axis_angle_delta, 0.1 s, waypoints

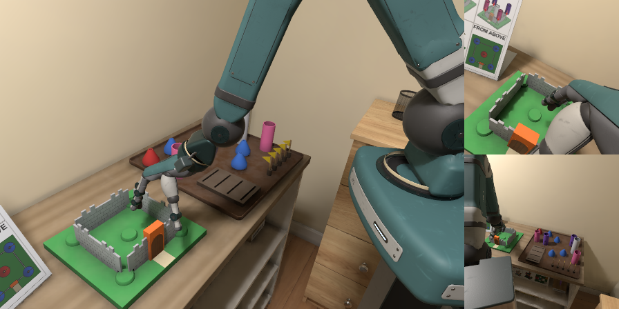R 523 -31 117, 9 31 -95, 83 -54 -10, 96, tips 15 -12 123, 21 105 125, 4 106 125. Base. Camera 402 454 557, -4 -86 -51, -100 -1 9

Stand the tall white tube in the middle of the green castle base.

position: -2.0 -5.0 1.0; rotation: -0.15 0.05 0.99 0.4; gripper: 8.0; thumb: 0.0 1.3 0.1; index: 0.0 -1.2 0.1; middle: 0.0 -1.3 0.0
base: 0.0 0.0 0.0
